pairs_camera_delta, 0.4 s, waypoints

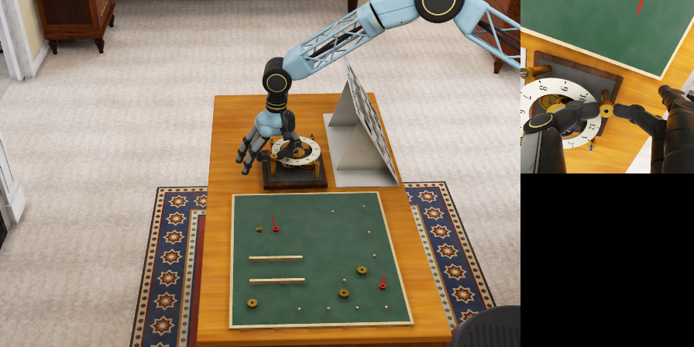R 38 -44 1891, -4 80 60, -95 15 -26, 19, tips 0 -24 157, 30 94 176, 0 19 159, -30 95 176. Camera 1205, -1 -79 -61

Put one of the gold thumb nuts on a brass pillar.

position x=+1 y=+0 z=+0 rotation rx=+0.5 ry=+23.0 rz=+17.6 grip=-15 thumb thumb_x=+0 thumb_y=+5 thumb_z=-1 index index_x=+0 index_y=+1 index_z=+0 middle middle_x=+0 middle_y=-8 middle_z=-5 ring ring_x=+0 ring_y=+1 ring_z=+0
